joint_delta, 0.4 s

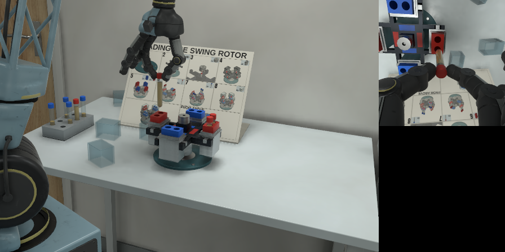R joints 21 9 39 105 -3 68 -89, 586 151 237, -2 5 -100, -31 95 6, 13, tips 0 -20 175, 30 97 176, 0 16 178, -30 105 172. Torso joints 322. Base. Camera -213 -663 514, 70 61 -36, 67 -74 3

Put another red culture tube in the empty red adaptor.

R501500499510498486495487t500506497i500500500m500489496r500504497
